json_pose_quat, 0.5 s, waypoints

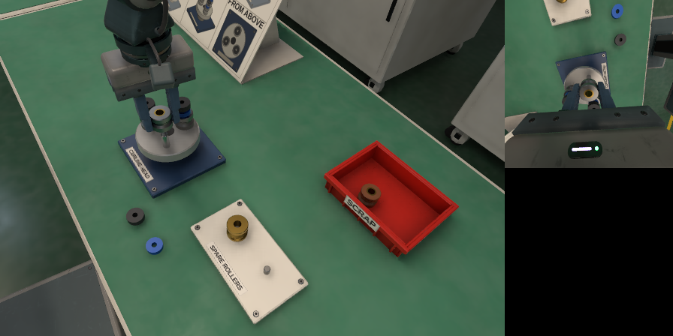R 487 0 127, 0 0 -100, -100 0 0, 33. Base. Camera 398 -412 528, 33 51 -79, 87 -48 5
{"arm": {"position": [0.487, 0.000, 0.127], "rotation": [0.001, -0.707, 0.707, 0.000], "gripper": 0.033}, "base": [0.000, 0.000, 0.000]}

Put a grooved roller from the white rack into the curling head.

{"arm": {"position": [0.487, 0.001, 0.122], "rotation": [0.001, -0.706, 0.708, -0.001], "gripper": 0.025}}
